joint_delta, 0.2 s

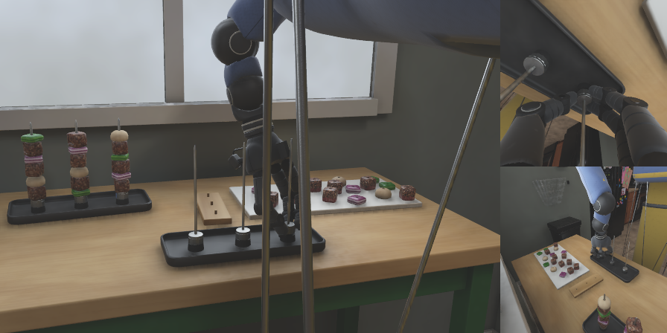R joints 89 8 -140 90 -54 16 -132, 617 -104 42, -32 -20 -93, 53 -85 0, 16, tips 0 -21 177, 15 18 177, -15 16 177. Torso joints 944. Camera -246 346 414, 89 -38 -26, -39 -92 2

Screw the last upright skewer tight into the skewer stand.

R459564585486447485562484t500522491i500487495m500485494
